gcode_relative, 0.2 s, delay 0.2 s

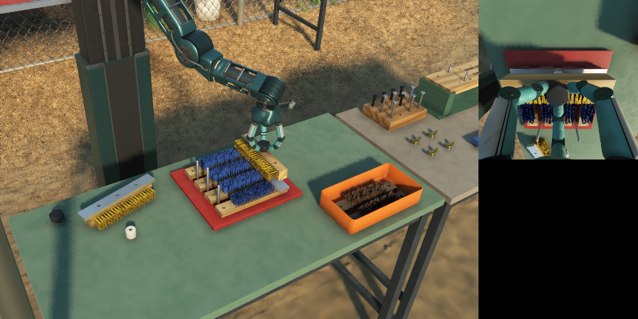R 468 223 128, 0 0 -100, 83 -56 0, 33, tips 0 -26 152, 21 12 152, -21 12 151. Base. Camera 1438 -613 1044, -63 48 -61, 58 81 4

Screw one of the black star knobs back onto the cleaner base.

G91 G1 X0.2 Y1.0 Z-0.1 A0.0 B0.0 C-17.3 S17.6
M100 (thumb) 0.0 2.1 -1.1
M100 (index) -2.1 -2.0 -2.0
M100 (middle) 3.1 -2.1 -2.0
